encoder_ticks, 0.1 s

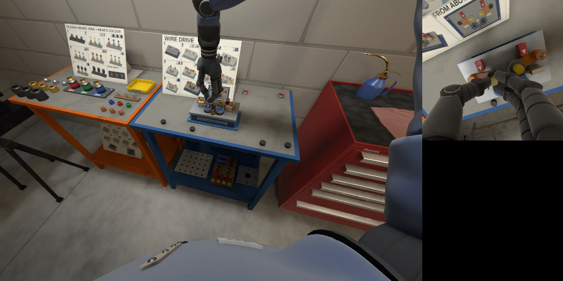R joints 127 19 -125 105 -60 27 -52, 745 -42 116, 1 1 -100, -70 -71 -1, 4, tips 0 -14 176, 15 12 177, -15 13 177. Torso joints 606. Base. Camera 133 -9 536, 63 -4 -77, -7 -100 0
3488,2264,625,3245,1371,2355,1452,4,0,-14,176,15,12,177,-15,13,177,606,0,0,2048

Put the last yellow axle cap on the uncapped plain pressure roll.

3486,2265,624,3245,1372,2354,1451,0,0,-4,172,15,4,175,-15,5,174,606,0,0,2048
